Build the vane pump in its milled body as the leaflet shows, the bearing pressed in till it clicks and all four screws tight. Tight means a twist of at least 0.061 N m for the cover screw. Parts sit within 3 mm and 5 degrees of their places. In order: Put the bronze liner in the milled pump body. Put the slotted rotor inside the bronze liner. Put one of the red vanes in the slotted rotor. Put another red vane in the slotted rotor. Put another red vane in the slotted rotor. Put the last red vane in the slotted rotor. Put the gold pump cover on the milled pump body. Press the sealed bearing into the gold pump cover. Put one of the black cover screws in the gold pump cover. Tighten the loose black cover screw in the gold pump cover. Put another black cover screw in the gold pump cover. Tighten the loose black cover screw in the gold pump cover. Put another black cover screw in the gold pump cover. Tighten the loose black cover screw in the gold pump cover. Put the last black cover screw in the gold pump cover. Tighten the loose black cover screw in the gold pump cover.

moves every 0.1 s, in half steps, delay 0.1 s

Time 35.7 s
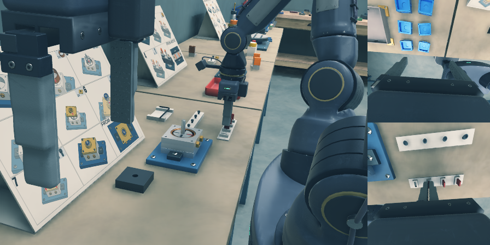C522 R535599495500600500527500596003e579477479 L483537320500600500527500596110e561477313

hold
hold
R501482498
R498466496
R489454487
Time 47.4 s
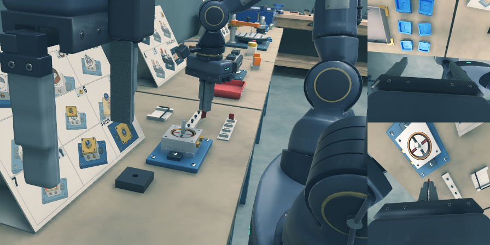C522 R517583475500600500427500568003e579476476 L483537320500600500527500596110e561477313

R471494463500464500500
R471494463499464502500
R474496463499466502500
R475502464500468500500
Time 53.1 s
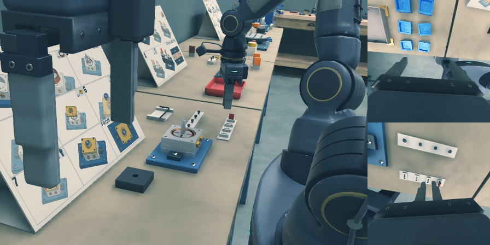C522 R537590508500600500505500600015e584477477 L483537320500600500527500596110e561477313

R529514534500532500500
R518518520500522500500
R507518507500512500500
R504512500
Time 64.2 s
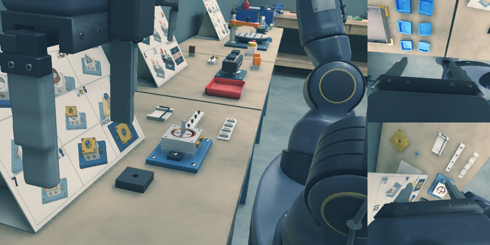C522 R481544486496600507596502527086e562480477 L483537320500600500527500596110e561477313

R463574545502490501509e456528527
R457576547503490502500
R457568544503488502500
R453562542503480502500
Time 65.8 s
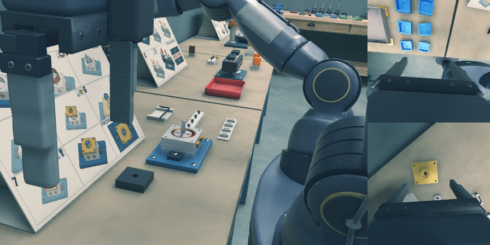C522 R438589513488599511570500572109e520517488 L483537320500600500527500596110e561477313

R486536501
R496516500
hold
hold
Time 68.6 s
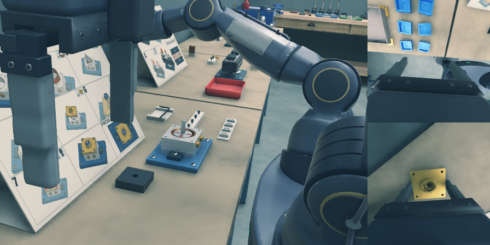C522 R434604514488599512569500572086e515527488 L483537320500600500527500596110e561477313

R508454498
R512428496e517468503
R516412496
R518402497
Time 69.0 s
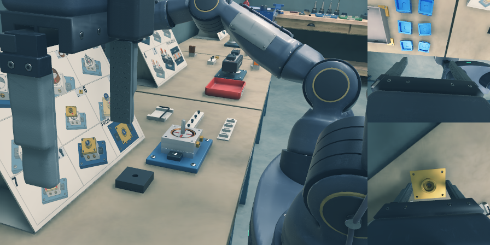C522 R435593514488599512569500572086e517522488 L483537320500600500527500596110e561477313

R518400494
R517398492
R517398492
R518398490
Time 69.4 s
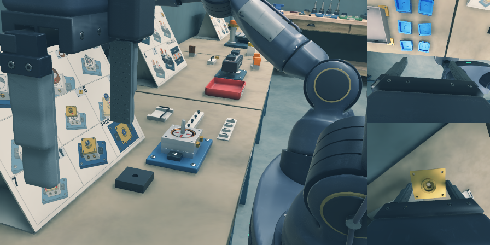C522 R439571513487598512569500572086e522512487 L483537320500600500527500596110e561477313

R519398488
R523398486
R527396486
R533400480500496500500
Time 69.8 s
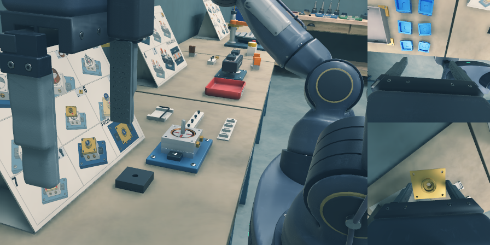C522 R443549510487599512569500572086e525505483 L483537320500600500527500596110e561477313

R537404474500494500500
R542428469500496500500
R542454469500496500500
R537476474500496500500
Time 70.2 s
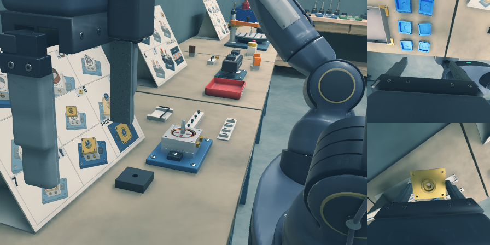C522 R451531504487598512567500575086e530498479 L483537320500600500527500596110e561477313

R531492477
R537498466500498500500
R552496454500496500500e563464504
R565482444500490500500e572462502
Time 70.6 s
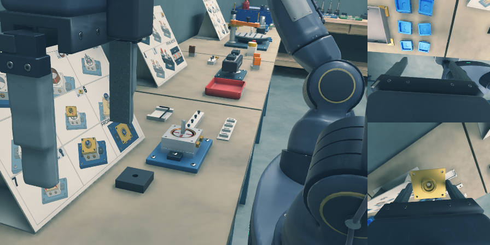C522 R460529496487598512564500577086e545487479 L483537320500600500527500596110e561477313

R573468439498486499500e574460494
R570458440498480499500e568466488
R560458448500478500500
R543466461500482500500
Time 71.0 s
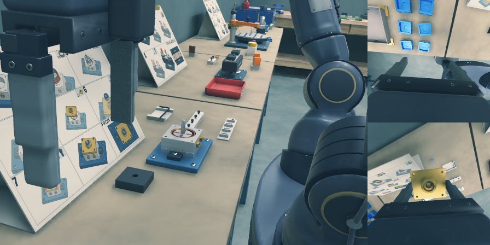C522 R473523485485598510555500584086e557481478 L483537320500600500527500596110e561477313

R530472474498488499500
R531478477498490499500
R537486474500488500500
R545508464500482500500
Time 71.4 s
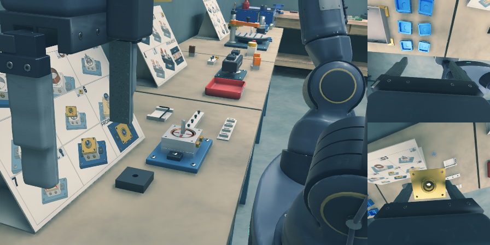C522 R480518478485598508546500589086e565478476 L483537320500600500527500596110e561477313

R547534458500480500500
R547560458500480500500
R546580460500482500500
R542590465498490499500
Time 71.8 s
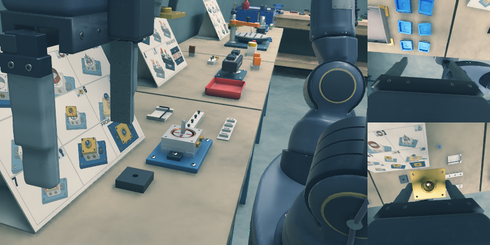C522 R490528469483598506533500594086e576476475 L483537320500600500527500596110e561477313

R538592469498496499500
R533596473500498500500
R530596478500498500500
R527600479
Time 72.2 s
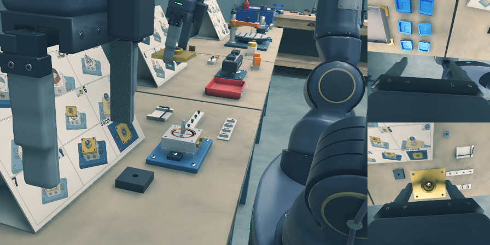C522 R498549463484599505529500596086e583475474 L483537320500600500527500596110e561477313

R524602480500498500500
R522594483
R522586483500498500500
R517566487
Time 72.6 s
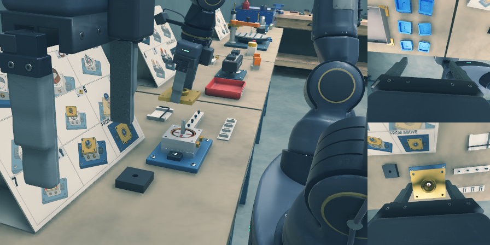C522 R502571459484599505528500596086e579476475 L483537320500600500527500596110e561477313

R511544493499498502500
R507520497
R503506499
hold
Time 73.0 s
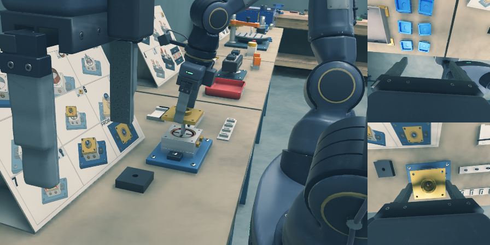C522 R504580457483598505527500596086e574477476 L483537320500600500527500596110e561477313

hold
hold
R502500501
R502504501501500498500
R503508499
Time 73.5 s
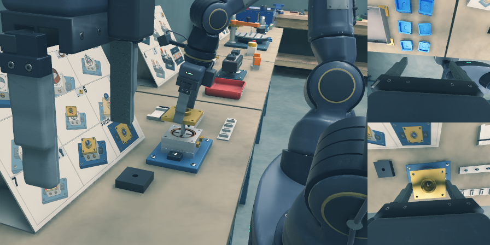C522 R504581457484599505527500596086e573477476 L483537320500600500527500596110e561477313

R503508499
R504510500
R504510500
R503498499
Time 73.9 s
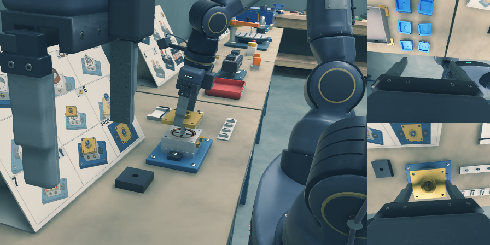C522 R504582457484599505527499596086e572477476 L483537320500600500527500596110e561477313

hold
hold
hold
hold
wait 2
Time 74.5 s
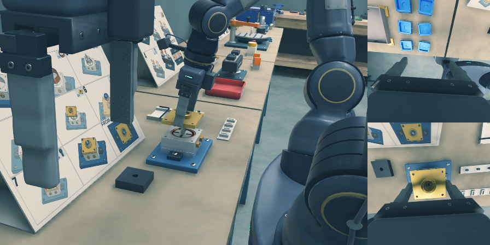C522 R504582457484599505527499596086e572477476 L483537320500600500527500596110e561477313

R504498500
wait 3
R503498499
hold
R503500499
hold
R503502499
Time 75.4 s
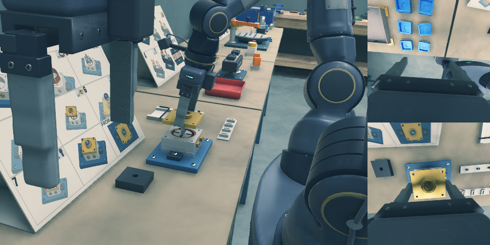C522 R505582457484599505527499596086e573477476 L483537320500600500527500596110e561477313

R503502499
R503504499
R503508499
R503508499
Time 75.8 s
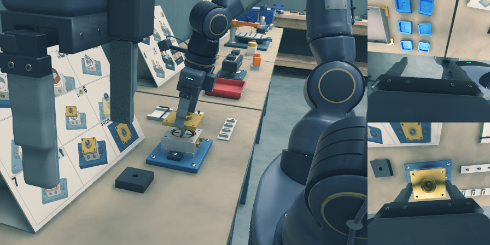C522 R505583457484599505527499596086e572477476 L483537320500600500527500596110e561477313

R504508500
R504508500
R504510500
R503510499
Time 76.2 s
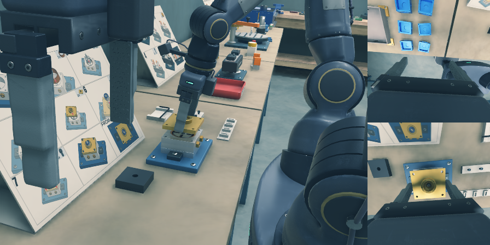C522 R505586457484599505527499596086e570477477 L483537320500600500527500596110e561477313

R503508499
R502508501
R502508501
R502508501
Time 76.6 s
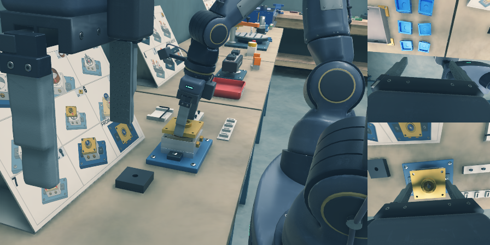C522 R505588457484599505527499596086e568478477 L483537320500600500527500596110e561477313

R503508499
R503508499
R503506499
R503502499
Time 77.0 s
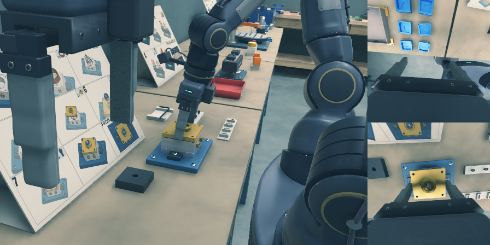C522 R505590457484599505527499596086e566478477 L483537320500600500527500596110e561477313

hold
hold
R500500500
R499500502
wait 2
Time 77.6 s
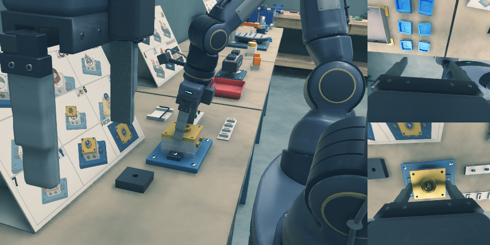C522 R505590457484599505527500596086e566478477 L483537320500600500527500596110e561477313

hold
R502498501
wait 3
R503500499500500500514
R503500499500500500513
hold
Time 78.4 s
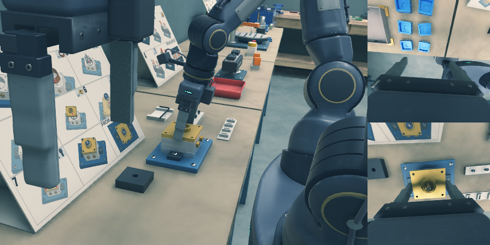C522 R505590457484599505527500596087e566478477 L483537320500600500527500596110e561477313

hold
R502498501
hold
hold
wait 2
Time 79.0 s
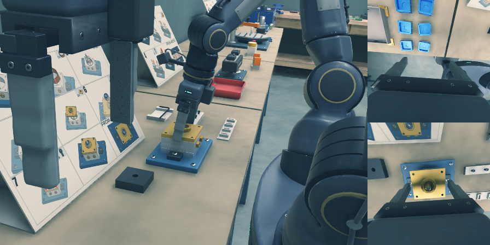C522 R505590457484599505527499596099e566478477 L483537320500600500527500596110e561477313

hold
R499484502
R496466507500500500495
R493452512
R490444517500498500488
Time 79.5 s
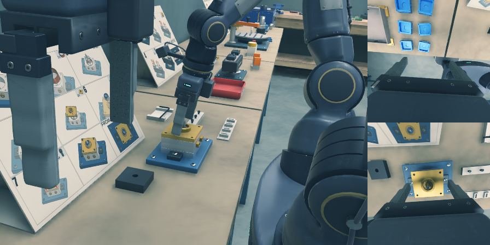C522 R504586458484599505527499596099e569478477 L483537320500600500527500596110e561477313

R483430527501500498500
R481416535499500497481
R478412536499500497500
R476410539499500497493
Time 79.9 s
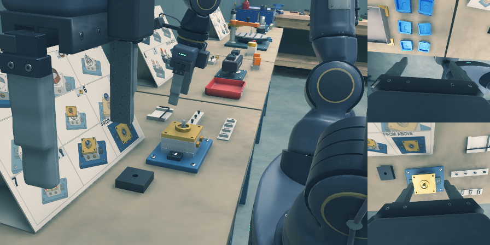C522 R499567465486599505527499596080e578476475 L483537320500600500527500596110e561477313

R475410541499500497500
R477412542499500497492
R475408541499500497500
R473408537499500497493
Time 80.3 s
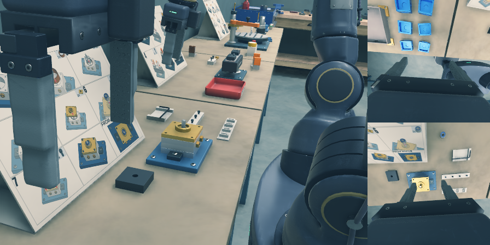C522 R494549473487599504526500596065e579476475 L483537320500600500527500596110e561477313

R473412540499500497500
R473414544501500498494
R472412546501502498500
R473414544501502498496
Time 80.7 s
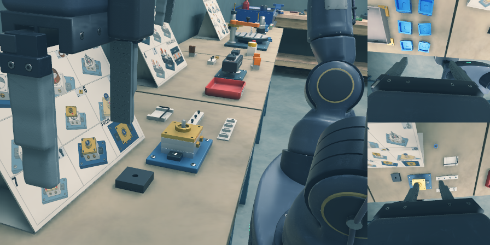C522 R487527484489599503527500596052e571477477 L483537320500600500527500596110e561477313

R474432538
R476456532502500501496
R474480535
R468496544500500500500
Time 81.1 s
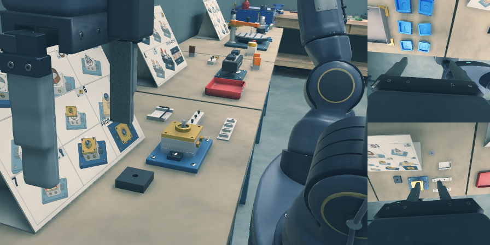C522 R481516492489599503527499596044e562480479 L483537320500600500527500596110e561477313

R465510554
R467516555499500497500
R475514541
R483516525
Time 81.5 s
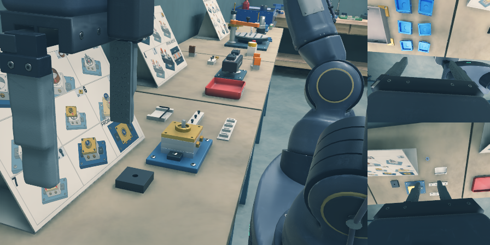C522 R474519501491600502527500596044e553484481 L483537320500600500527500596110e561477313

R483534520
R477556519501500498500
R476580516500500496500
R477596511499500497500
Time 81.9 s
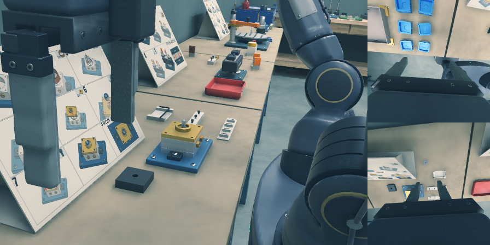C522 R469528506492600503526499596044e548488483 L483537320500600500527500596110e561477313

R478604505499500497500e486522522
R481602500499500497500
R483600497499500497500
R487598494499500497500
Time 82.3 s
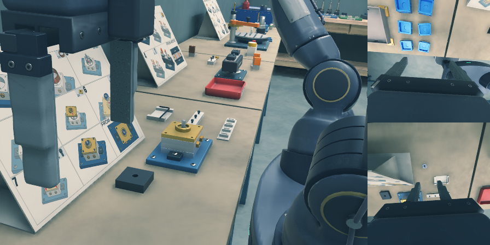C522 R464551507495600502526499596044e544492487 L483537320500600500527500596110e561477313

R490598494499500497500
R489596491498500499500
R491598488498500499500
R494602487499500497500
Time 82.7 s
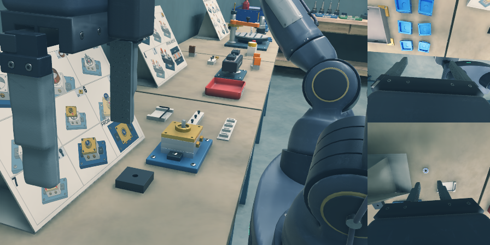C522 R461573505497600501526500596044e539498490 L483537320500600500527500596110e561477313

R493596489499500497500
R489588491499500497500
R493568493
R496544495
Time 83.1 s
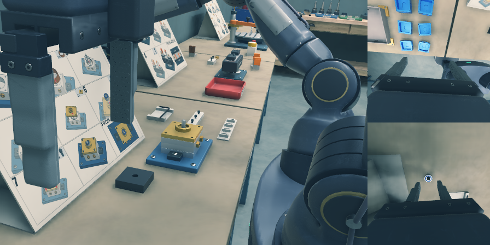C522 R459594503500600500526500596044e532506491 L483537320500600500527500596110e561477313

R501522498
hold
hold
hold
hold
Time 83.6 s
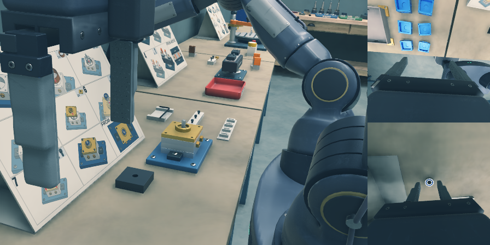C522 R459599503500600500526500596044e530508492 L483537320500600500527500596110e561477313

R502504501
R503512502
R502516501
R500514500
R500508500
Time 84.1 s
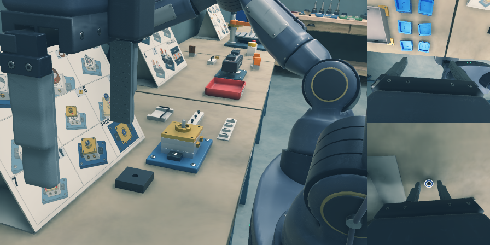C522 R459601503500600500526500596044e529509492 L483537320500600500527500596110e561477313

hold
hold
R503500499498500499460
R503500499498500499460
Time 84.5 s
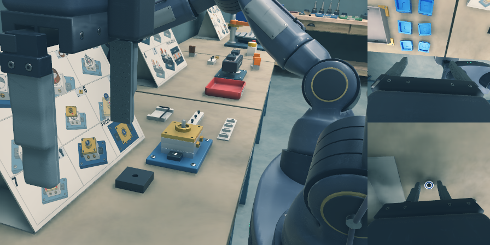C522 R458602503500600500526500596044e529510492 L483537320500600500527500596110e561477313

R502500501500500500460
hold
R501498498500500500460
hold
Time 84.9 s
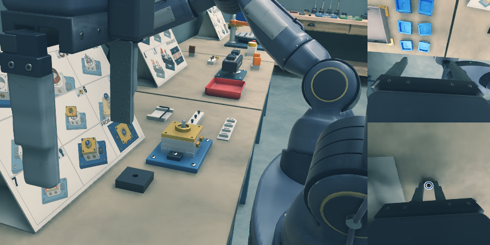C522 R458603503500600500526500596025e528510493 L483537320500600500527500596110e561477313

hold
hold
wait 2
R507484500e510496506
R514466499
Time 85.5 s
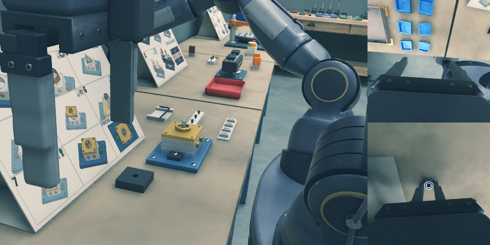C522 R458602503500600500526500596025e528510492 L483537320500600500527500596110e561477313

R522446495
R530432490
R539430482
R547438473
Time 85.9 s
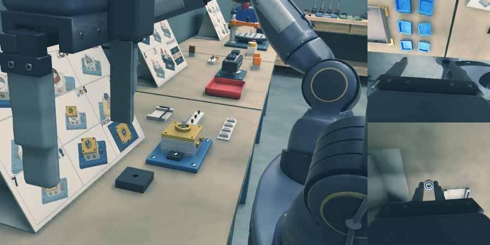C522 R464590501500600500527500596025e535503492 L483537320500600500527500596110e561477313

R555450461
R561458450
R565470439
R568480431
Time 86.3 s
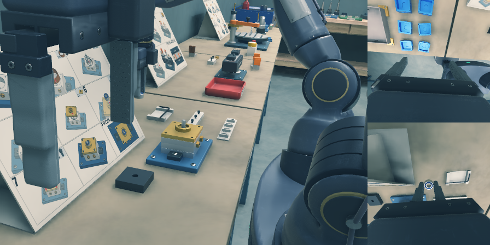C522 R476580492500600500526500596025e546492488 L483537320500600500527500596110e561477313

R571484426
R570486423
R568490424
R566494423
